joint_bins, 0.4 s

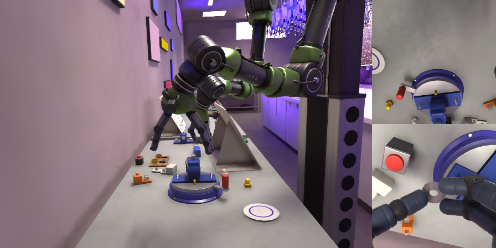R joints -37 5 92 -39 -103 -73, 460 -20 144, 12 6 -99, -28 96 3, 9, tips 0 -14 129, 12 13 130, -12 12 130. L joints 16 16 93 28 -80 136, 600 320 232, 0 0 -100, 86 -50 0, 126, tips 0 75 145, 12 -74 147, -12 -74 147. Torso joints 840. Base. Camera 743 989 415, -23 -96 -18, -97 24 -4

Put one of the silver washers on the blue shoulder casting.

107 158 69 152 107 192 0 128 128 128 128 128 128 128 128 128 128 128 128 128 128 128 255 128 128 128 128 128 128 128 128 128 128 128 128 128
